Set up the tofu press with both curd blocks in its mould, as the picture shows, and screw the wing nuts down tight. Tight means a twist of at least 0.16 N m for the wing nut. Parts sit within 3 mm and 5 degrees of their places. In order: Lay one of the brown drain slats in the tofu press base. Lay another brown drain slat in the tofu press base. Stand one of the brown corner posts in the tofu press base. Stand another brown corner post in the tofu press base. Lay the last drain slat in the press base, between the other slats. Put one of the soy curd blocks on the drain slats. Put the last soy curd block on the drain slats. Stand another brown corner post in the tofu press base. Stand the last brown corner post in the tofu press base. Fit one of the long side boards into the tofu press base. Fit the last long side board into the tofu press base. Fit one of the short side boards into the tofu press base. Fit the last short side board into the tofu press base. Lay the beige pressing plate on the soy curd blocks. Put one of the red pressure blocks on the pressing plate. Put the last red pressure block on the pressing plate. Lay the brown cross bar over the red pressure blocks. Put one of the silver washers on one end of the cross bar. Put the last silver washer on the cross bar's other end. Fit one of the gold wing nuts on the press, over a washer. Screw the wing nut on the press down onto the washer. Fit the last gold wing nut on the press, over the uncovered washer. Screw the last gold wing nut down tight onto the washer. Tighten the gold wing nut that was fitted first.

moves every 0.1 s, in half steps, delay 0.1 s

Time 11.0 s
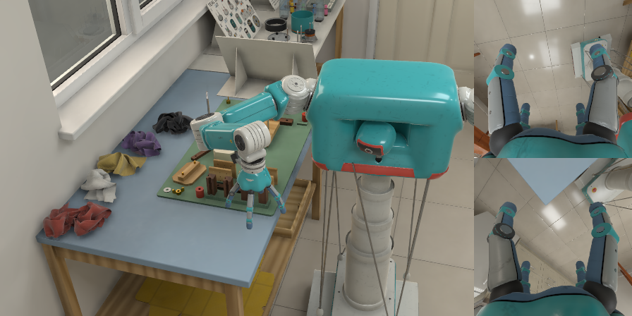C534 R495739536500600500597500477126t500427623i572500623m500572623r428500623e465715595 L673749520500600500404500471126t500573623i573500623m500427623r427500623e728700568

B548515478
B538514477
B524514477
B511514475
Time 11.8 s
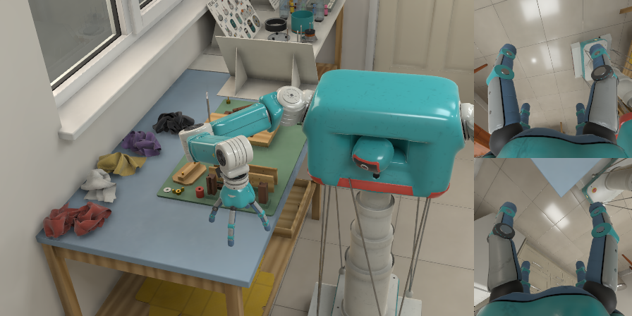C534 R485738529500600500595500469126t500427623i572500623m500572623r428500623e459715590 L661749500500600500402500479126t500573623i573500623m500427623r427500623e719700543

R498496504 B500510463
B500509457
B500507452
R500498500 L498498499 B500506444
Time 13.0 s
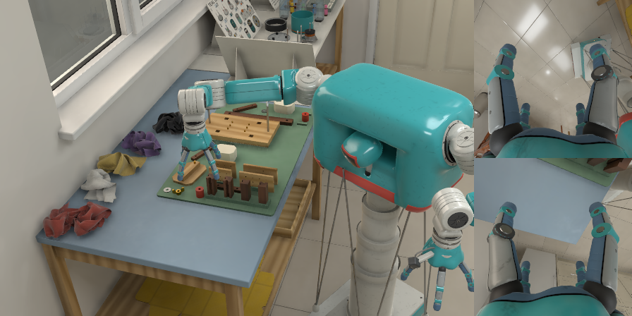C534 R457738600500600500564500423126t500427623i572500623m500572623r428500623e468715665 L590749480500600500406500534126t500573623i573500623m500427623r427500623e662700485

B501486419
B501483422
B502480424
B502477428
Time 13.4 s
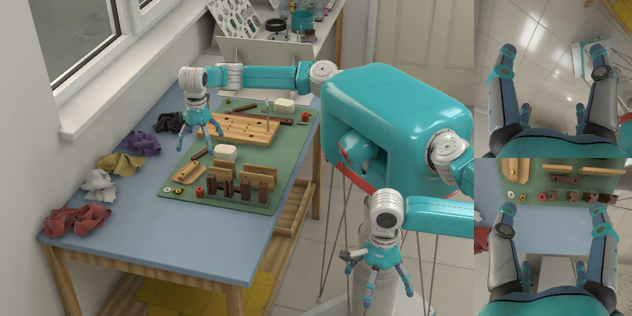C534 R458738634500600500543500410126t500427623i572500623m500572623r428500623e485715693 L556749485500600500418500557126t500573623i573500623m500427623r427500623e627700471

R499498502 L497498501 B502475435
B502473440
B502470444
B501468449
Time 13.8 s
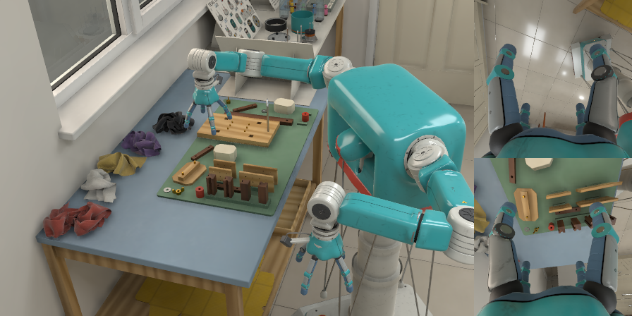C534 R463738661500600500523500403126t500427623i572500623m500572623r428500623e502715713 L528749494500600500431500573126t500573623i573500623m500427623r427500623e595700466

L502496501 B500466455
R501496498 B500464461
B500462466
B499461475
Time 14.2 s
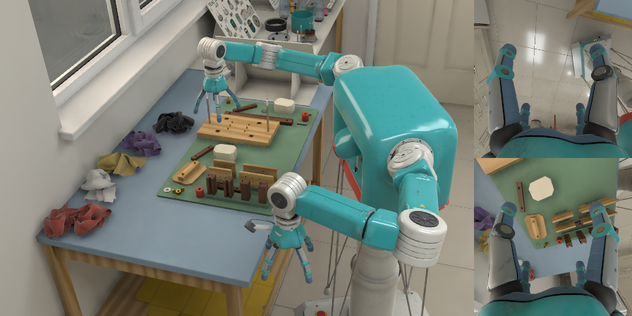C534 R470738678500600500508500400126t500427623i572500623m500572623r428500623e517715725 L510749504500600500443500582126t500573623i573500623m500427623r427500623e572700466

B499459485
B498459486
L504496502 B498458494
R501498498
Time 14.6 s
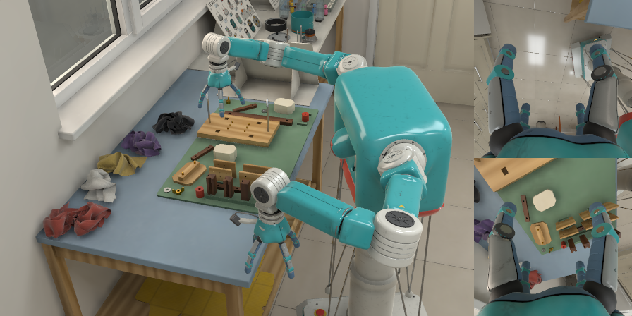C534 R472738683500600500504500400126t500427623i572500623m500572623r428500623e520715727 L505749507500600500446500584126t500573623i573500623m500427623r427500623e565700467

L503498499
hold
hold
hold
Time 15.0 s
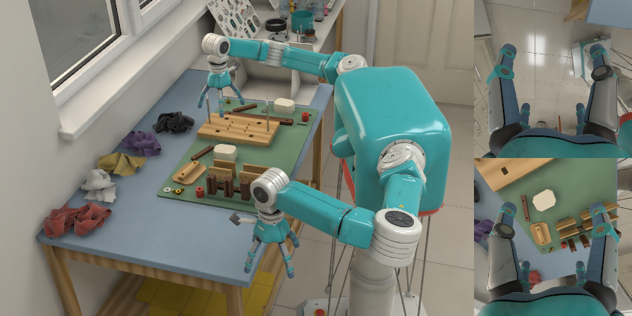C534 R472738682500600500504500400126t500427623i572500623m500572623r428500623e520715727 L505749507500600500446500584126t500573623i573500623m500427623r427500623e566700467

hold
hold
hold
R495506507t500507500i493500500m500493500r507500500e503494503 B500500500
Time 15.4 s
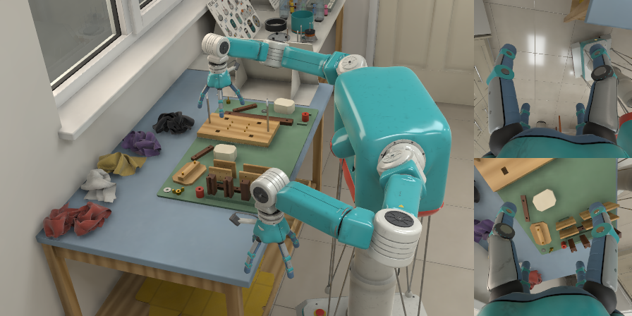C534 R472738682500600500504500400126t500427623i572500623m500572623r428500623e520715727 L505749507500600500446500584126t500573623i573500623m500427623r427500623e565700467

R486518511t500512500i488500500m500488500r512500500e509488510
R477530518t500511500i489500500m500489500r511500500e507482509
R477534532t500509499i490500499m500490499r510500499e510482513 L498498506500502500500
R475536537t500506500i490500500m500490500r510500500e509488510
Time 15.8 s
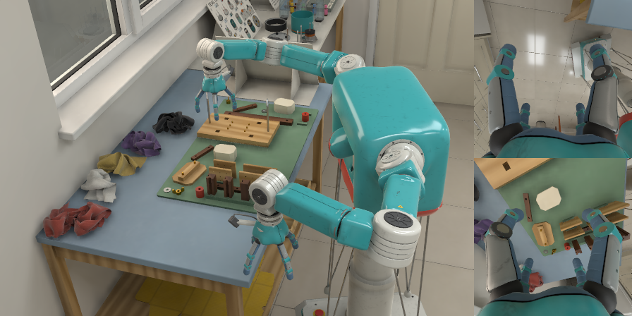C534 R466745686500600500504500400106t500440623i559500624m500559624r441500624e521711729 L505749507500600500446500584126t500573623i573500623m500427623r427500623e565700467

R466546533t500505500i489500500m500489500r511500500 L502498501500500500500
R459550530t500505500i488500500m500488500r512500500 L503498499
R459552530t500506500i489500500m500489500r511500500
R460550531t500508500i489500500m500489500r511500500 L505496498
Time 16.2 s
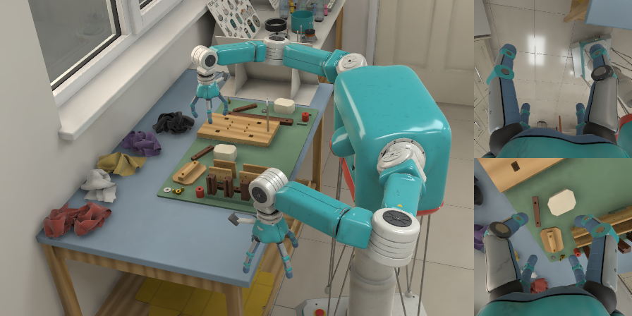C534 R458756694500600500504500400086t500447623i546500623m500546623r454500623e521714728 L505749507500600500447500585126t500573623i573500623m500427623r427500623e565699467

R460550526t500508500i488500500m500488500r512500500 L506496496500498500500
R465554526t500509500i488500500m500488500r512500500
R473558523t500508500i495500500m500495500r505500500
R485562515501498503500t500512500i495500500m500495500r505500500
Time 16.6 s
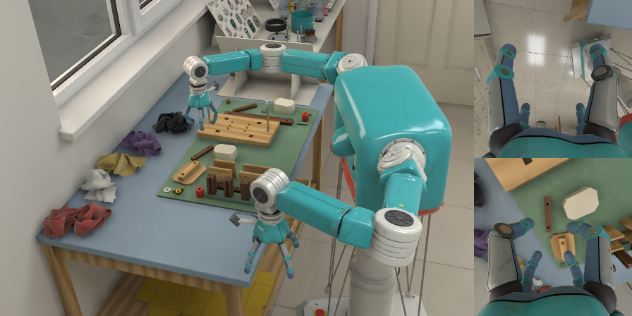C534 R451768700500600500504500400063t500457623i534500624m500534624r466500624e518720724 L505749507500600500446500584126t500573623i573500623m500427623r427500623e565699467

R495564507t500503500i497500499m500497499r503500499
R497560501t500506499i487500497m500487497r513500497
R497552501500500500500t500504500i499500500m500499500r501500500
R497538501t500507498i493500498m500493498r507500498
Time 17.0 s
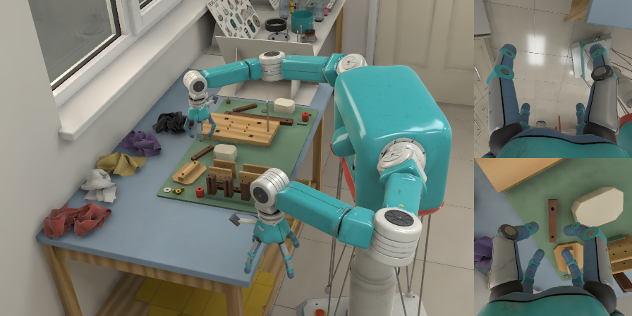C534 R449782700500600500505500400048t500465623i527500622m500527622r473500622e518727722 L505749507500600500446500584126t500573623i573500623m500427623r427500623e565699467

R499524502t500515496i485500494m500485494r515500494
R502510501t500501501i504500501m500504501r496500501
hold
Rt500494502
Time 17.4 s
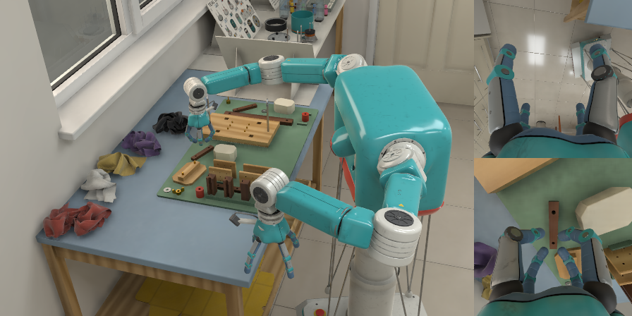C534 R449786701500600500505500400042t500471623i526500622m500526622r474500622e518728722 L505749507500600500446500584126t500573623i573500623m500427623r427500623e565699467

R502496501
hold
hold
hold
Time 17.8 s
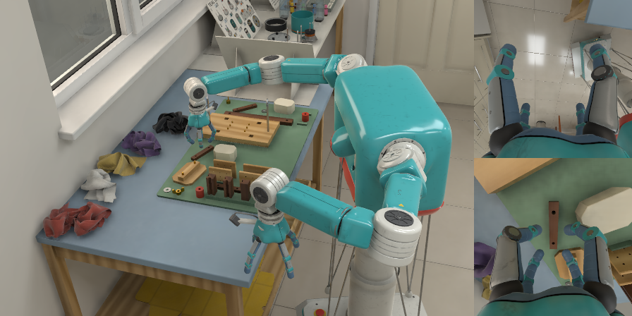C534 R449786701500600500505500400049t500469623i531500623m500531623r469500623e518728722 L505749507500600500446500584126t500573623i573500623m500427623r427500623e565699467

R503492499
hold
hold
R502496501
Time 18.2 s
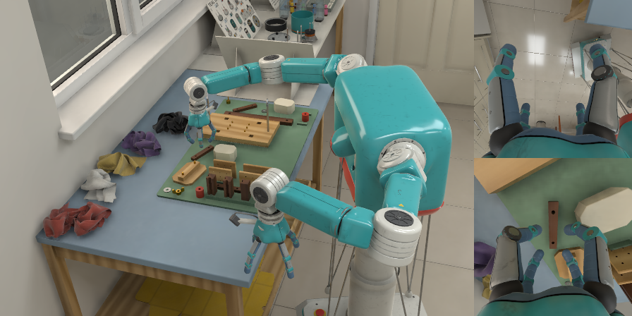C534 R449786701500600500505500400049t500469623i531500623m500531623r469500623e518728722 L505749507500600500446500584126t500573623i573500623m500427623r427500623e565699467

hold
R500502500t500505500i495500500m500495500r505500500
R501514498
R501524498t500505500i495500500m500495500r505500500
R501524498t500505498i492500497m500492497r508500497
R499522497t500501500i498500500m500498500r502500500
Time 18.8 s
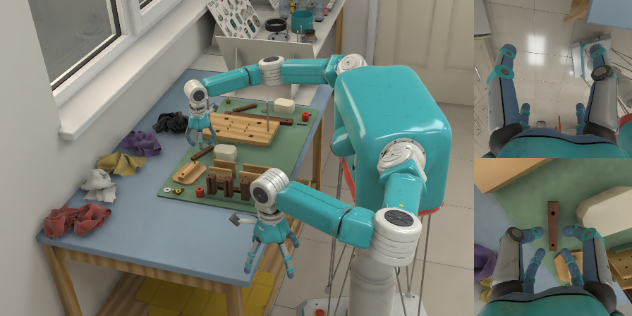C534 R449790700500600500505500400039t500474623i527500623m500527623r473500623e518731721 L505749507500600500446500584126t500573623i573500623m500427623r427500623e565699467

R497522497
R499518497i502500501m500502501r498500501
hold
hold
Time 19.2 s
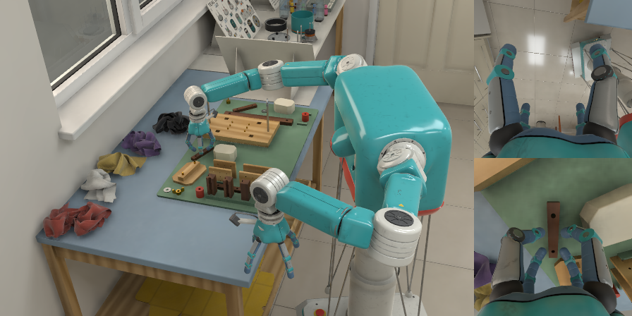C534 R449795700500600500505500400037t500474623i525500623m500525623r475500623e518733719 L505749507500600500446500584126t500573623i573500623m500427623r427500623e565699467

hold
hold
hold
hold
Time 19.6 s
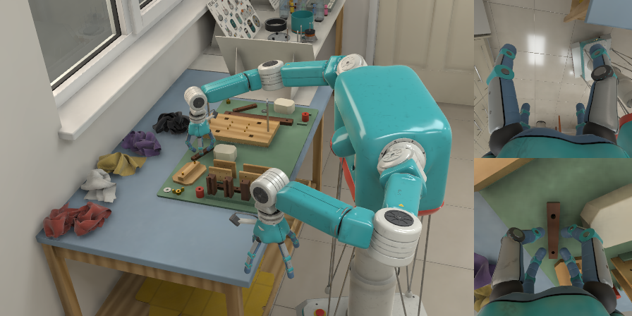C534 R449795700500600500505500400038t500474623i525500623m500525623r475500623e518733719 L505749507500600500446500584126t500573623i573500623m500427623r427500623e565699467

hold
hold
hold
R502498501
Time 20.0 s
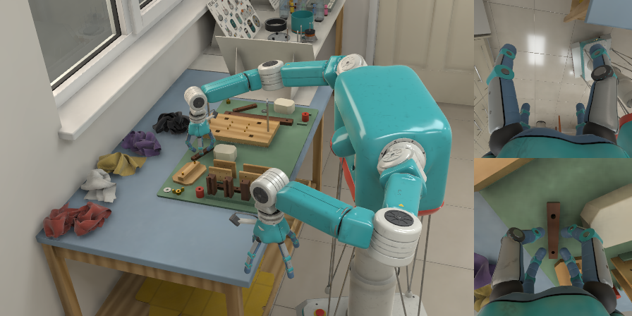C534 R449795700500600500505500400038t500474623i525500623m500525623r475500623e518733719 L505749507500600500446500584126t500573623i573500623m500427623r427500623e565699467

R502500501
R500502500
R500502500
R502502501
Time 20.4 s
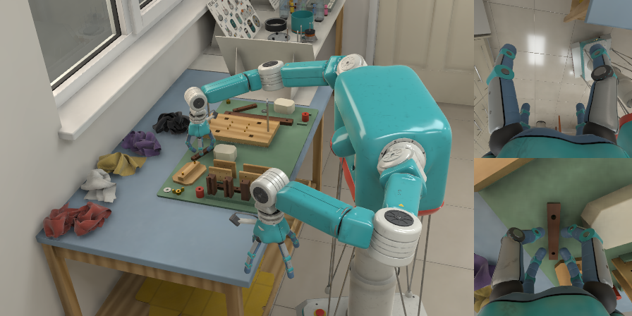C534 R448796700500600500505500400038t500474623i525500623m500525623r475500623e518733719 L505749507500600500446500584126t500573623i573500623m500427623r427500623e565699467

R504502502500502500500
R502500501
R500500500
R500502500
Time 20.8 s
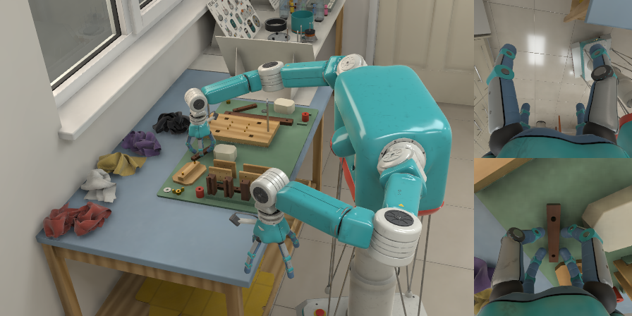C534 R449797700500600500504500400038t500474623i525500623m500525623r475500623e518734719 L505749507500600500446500584126t500573623i573500623m500427623r427500623e565699467

R502504501
R502502501
R502500501
R500500500
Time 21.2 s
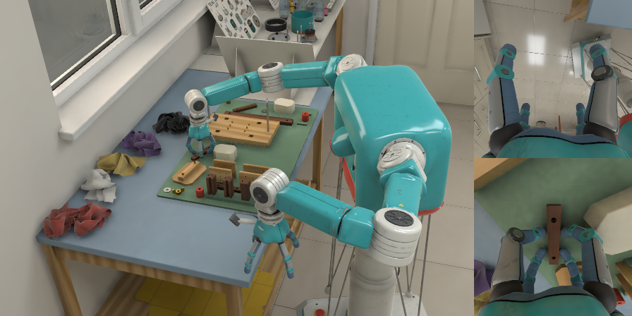C534 R449798700500600500504500400038t500474623i525500623m500525623r475500623e518734718 L505749507500600500446500584126t500573623i573500623m500427623r427500623e565699467

hold
R501498498
hold
hold
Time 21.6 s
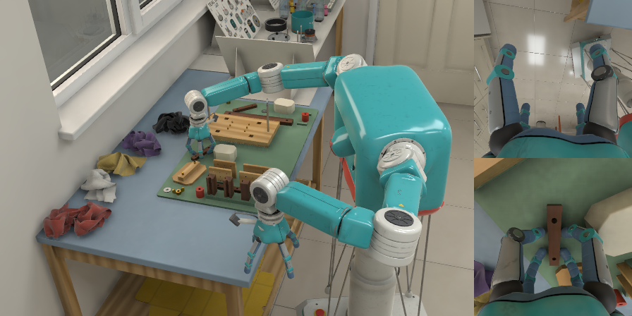C534 R448799700500600500504500400038t500474623i525500623m500525623r475500623e518735718 L505749507500600500446500584126t500573623i573500623m500427623r427500623e565699467

hold
R502498501
R502500501
R502502501
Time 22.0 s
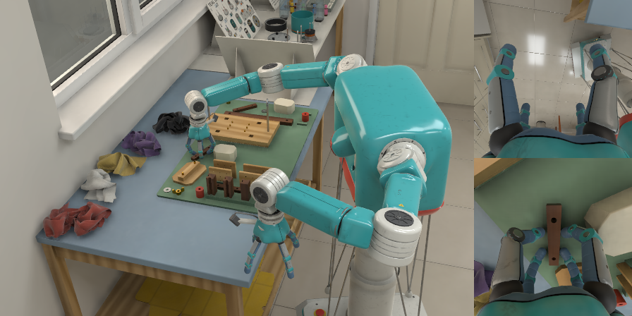C534 R448799700500600500504500400037t500474623i525500623m500525623r475500623e518735718 L505749507500600500446500584126t500573623i573500623m500427623r427500623e565699467

R502498501
hold
Rm500501501r499500501
Ri501500501
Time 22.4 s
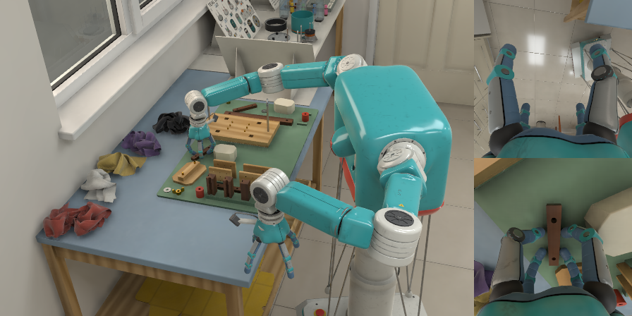C534 R448799700500600500504500400037t500474623i525500623m500525623r475500623e518735718 L505749507500600500446500584126t500573623i573500623m500427623r427500623e565699467

hold
hold
R502498501t500502500i497500500m500498500r502500500
R502496501t500505500i495500500m500495500r505500500
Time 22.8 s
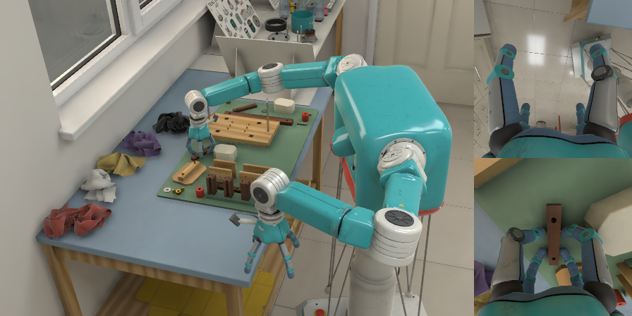C534 R448799700500600500504500400037t500474623i526500623m500525623r475500623e518735718 L505749507500600500446500584126t500573623i573500623m500427623r427500623e565699467

Ri494500500r506500500
Rt500505500i494500500m500495500r506500500
Rt500505500i495500500m500495500r506500500
Rt500502499i495500498m500496498r505500498
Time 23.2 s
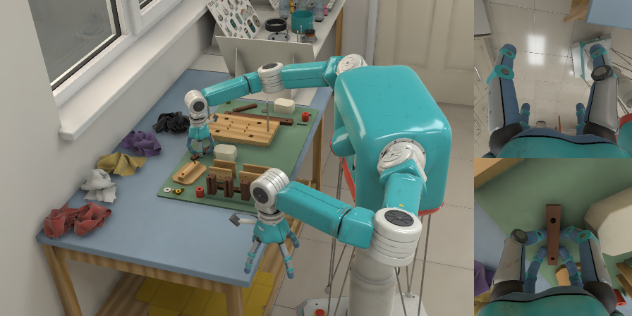C534 R448798700500600500504500400028t500479623i521500624m500521624r478500624e518734718 L505749507500600500446500584126t500573623i573500623m500427623r427500623e565699467

R503498499t500507496i488500494m500488494r513500494
Rt500512493i481500489m500482490r519500489
Rt500513494i481500490m500482491r519500490
hold
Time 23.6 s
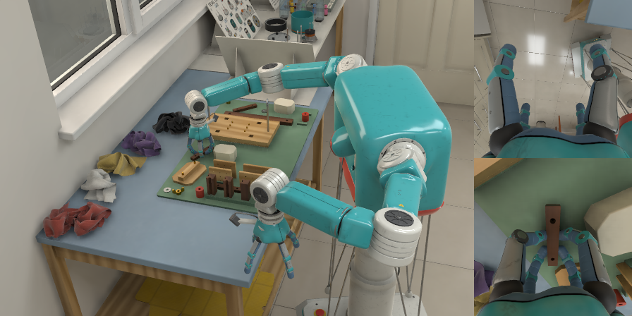C534 R449799700500600500504500400023t500481622i518500622m500518622r481500622e518735718 L505749507500600500446500584126t500573623i573500623m500427623r427500623e565699467

Ri483500491
hold
R500494500
R500488500
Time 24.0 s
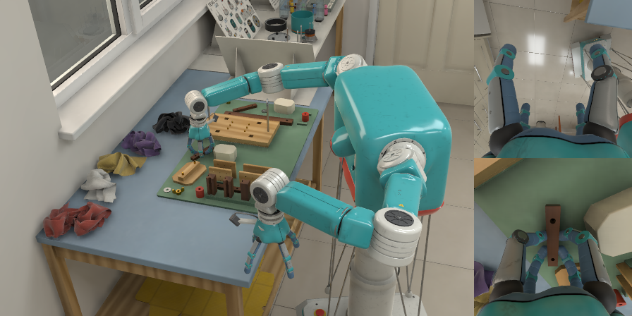C534 R449799700500600500504500400023t500481622i518500622m500518622r481500622e518735718 L505749507500600500446500584126t500573623i573500623m500427623r427500623e565699467

R502480501
R500470500
R499462502
R502454501
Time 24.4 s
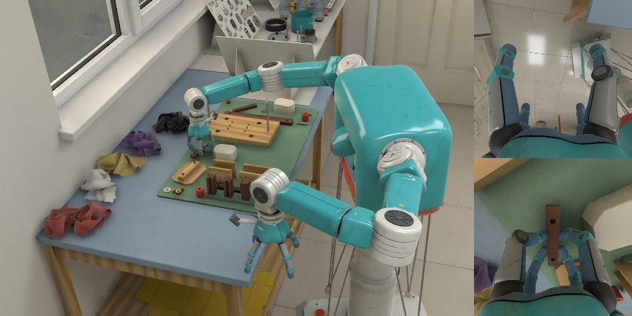C534 R448794700500600500504500400023t500481622i518500622m500518622r481500622e518732719 L505749507500600500446500584126t500573623i573500623m500427623r427500623e565699467

R504452502498502499500
R505452504498508499500
R509456504500516500500
R519464511500526500500
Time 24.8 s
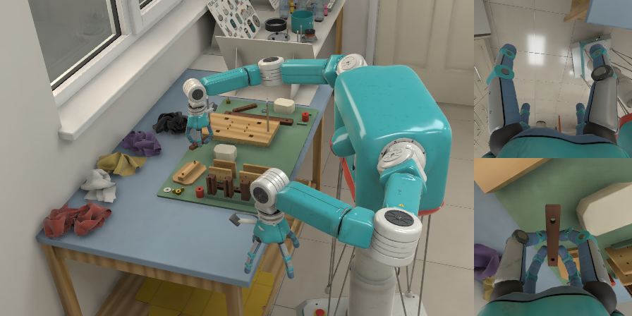C534 R449785700500600499500499400023t500481622i518500622m500518622r481500622e518728722 L505749507500600500446500584126t500573623i573500623m500427623r427500623e565699467

R528472521500532500500
R532480527500534500500
R531486529500536500500
R535492530500536500500
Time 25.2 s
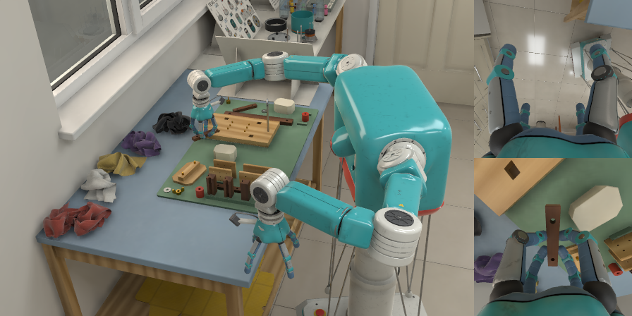C534 R454780705500600500476500403023t500481622i518500622m500518622r481500622e524727729 L505749507500600500446500584126t500573623i573500623m500427623r427500623e565699467

R535496530500534500500
R534498532500534500500
R532500531500536500500
R534498532500536500500
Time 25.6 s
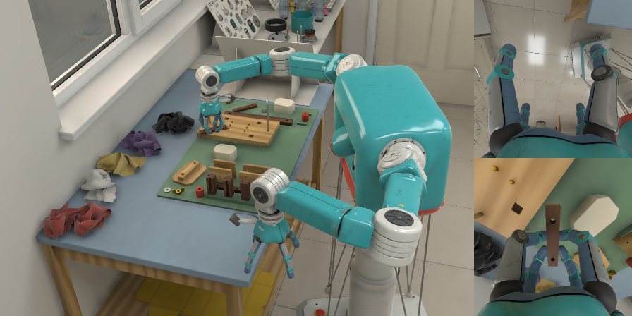C534 R461780712499600500451500413023t500481622i518500622m500518622r481500622e531727737 L505749507500600500446500584126t500573623i573500623m500427623r427500623e565699467

R538498534498536499500e536488533
R537496531498534499500
R536494529500534500500
R534494528500536500500
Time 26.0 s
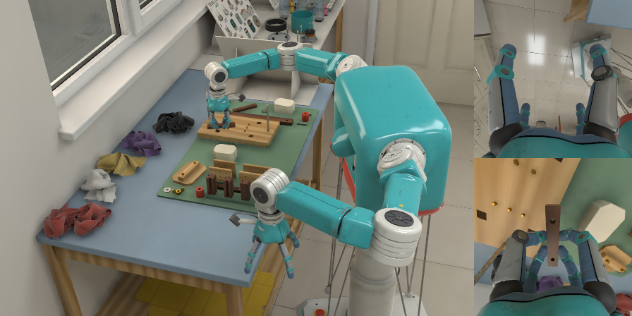C534 R469780719499600500430499429023t500481622i518500622m500518622r481500622e539724743 L505749507500600500446500584126t500573623i573500623m500427623r427500623e565699467

R535496530500536500500
R536498529500534500500
R535500526500532500500
R529508524500524500500
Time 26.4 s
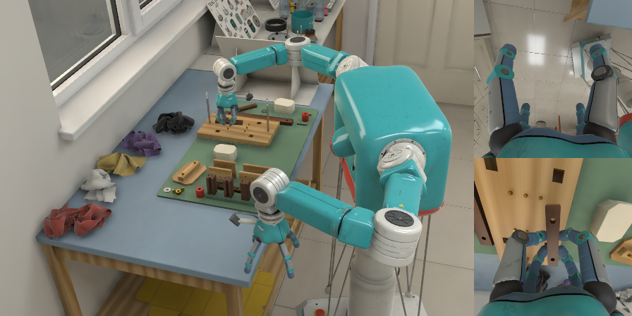C534 R476780725499600500413499450023t500481622i518500622m500518622r481500622e546722748 L505749507500600500446500584126t500573623i573500623m500427623r427500623e565699467

R524516521500512500500
R517524516
R509526508
R503522503
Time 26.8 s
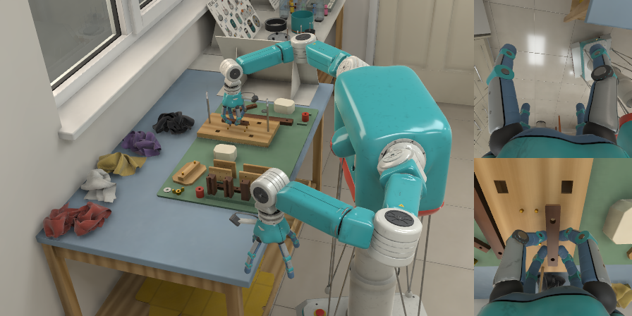C534 R481785729499600500409499458023t500481622i518500622m500518622r481500622e550723750 L505749507500600500446500584126t500573623i573500623m500427623r427500623e565699467

R499514502
R499506502
R502500501
hold
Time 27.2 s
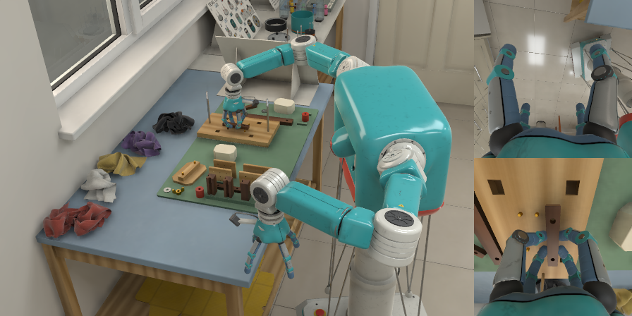C534 R480788729499600500409499457023t500481622i518500622m500518622r481500622e550724750 L505749507500600500446500584126t500573623i573500623m500427623r427500623e565699467

hold
Rt500512494i483499492m500484492r517499492
hold
hold
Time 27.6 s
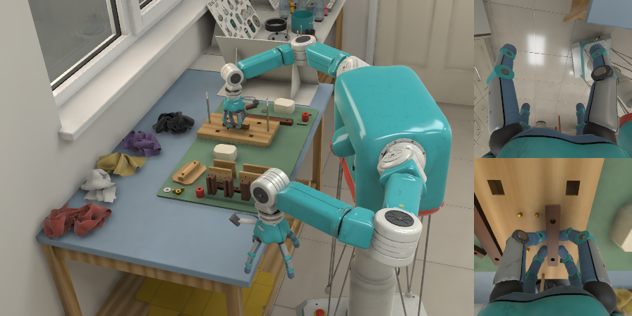C534 R481788729499600500410499457023t500482622i518500622m500518622r481500622e550724750 L505749507500600500446500584126t500573623i573500623m500427623r427500623e566699466

R500500500500502500500
R501504498
R502506496
R501506498i483499491r517499491
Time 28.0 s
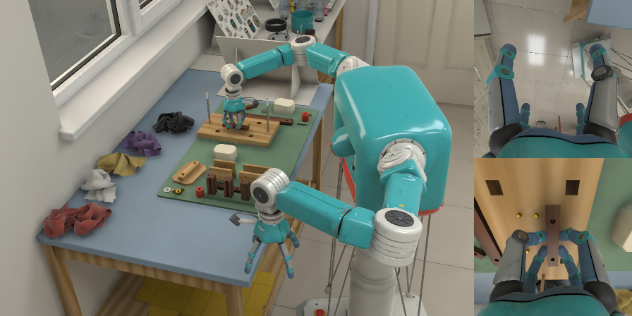C534 R481789729499600500409500458023t500482622i518500622m500518622r481500622e549725750 L505749507500600500446500584126t500573623i573500623m500427623r427500623e566699466

R501504498i483499491r517499491
R501502498i483499491r517499491
R501502498i483499492r517499492
R501504498i483499492r517499492
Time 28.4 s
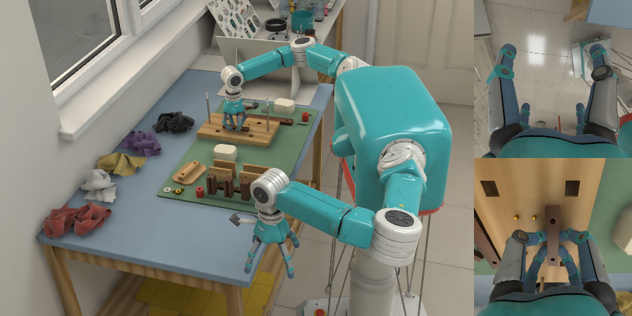C534 R481791729499600500409500458023t500482622i518500622m500518622r481500622e549725750 L506749507500600500446500584126t500573623i573500623m500427623r427500623e566699466

R501502498i483499492r517499492
R501502498i483499491r517499491
R501502498i483499491r517499491
R500498500i483499491r517499491
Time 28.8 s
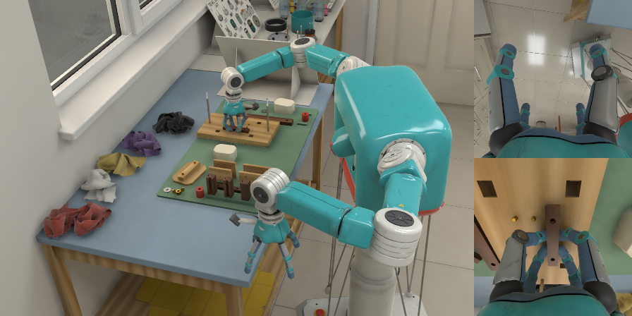C534 R481792729499600500409500458023t500482622i518500622m500518622r481500622e549726749 L506749507500600500446500584126t500573623i573500623m500427623r427500623e566699466

Ri483499492r517499492
Ri483499492r517499492
Ri483499492r517499492
Ri483499491r517499491
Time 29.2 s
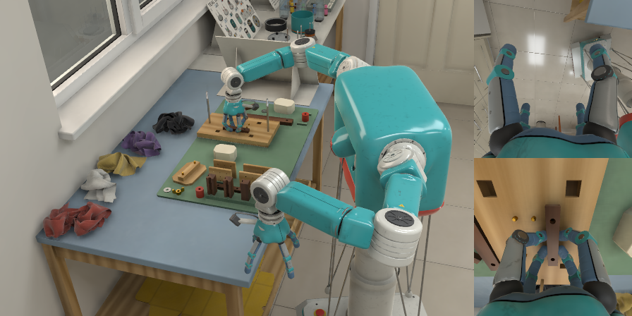C534 R481792729499600500409500458023t500482622i518500622m500518622r481500622e549726749 L506749507500600500446500584126t500573623i573500623m500427623r427500623e566699466

Ri483499491r517499491
Rt500511494i485499492m500485493r515499492
Rt500505497i493499497m500493497r507499497
Rt500499500i501500500m500501500r499500500
Rt500498500i502500500m500502500r498500500
Rt500497500i503500500m500503500r497500500
Rt500497500i503500500m500503500r497500500
hold
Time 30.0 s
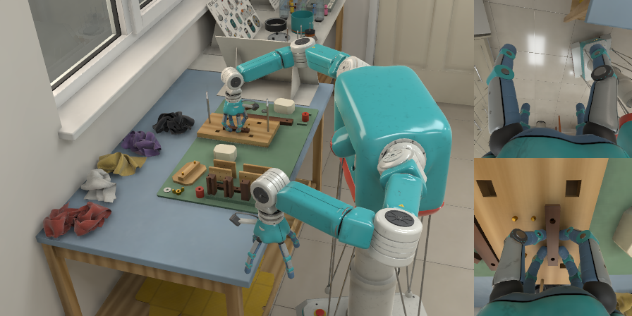C534 R480792729499600500409499458030t500477622i521500622m500521622r478500622e549726749 L505749507500600500446500584126t500573623i573500623m500427623r427500623e566699466

Ri502500500m500502500r498500500
Ri502500500m500501500
Rr498500500
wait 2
R503486499r500500501
R503472499
R504458502r501500500
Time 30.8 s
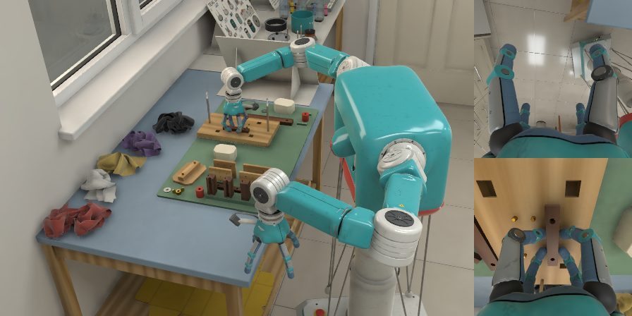C534 R481791729500600500409500458032t500477622i523500622m500522622r476500623e549725750 L505749507500600500446500584126t500573623i573500623m500427623r427500623e566699466

R506452507i501500501m500501501r500500499
R509454524500498500500t500499501i502500501m500502501r499500500
R509462543500494500500
R510478557500486500500t500499501
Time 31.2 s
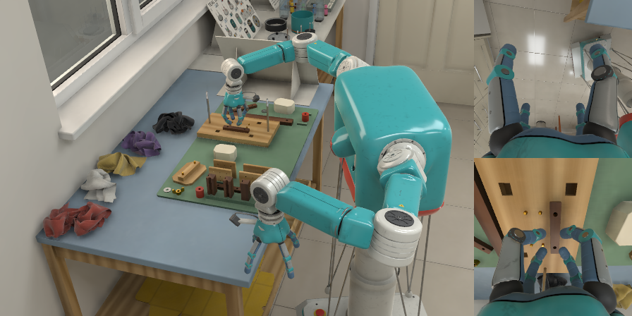C534 R482782732499600500410499457034t500476623i524500623m500524623r476500622e552720752 L505749507500600500446500584126t500573623i573500623m500427623r427500623e566699466

R510488563500474500500t500499500m500501500
R510494563500470500500m500501500
R511496564500470500500
R513496565500468500500
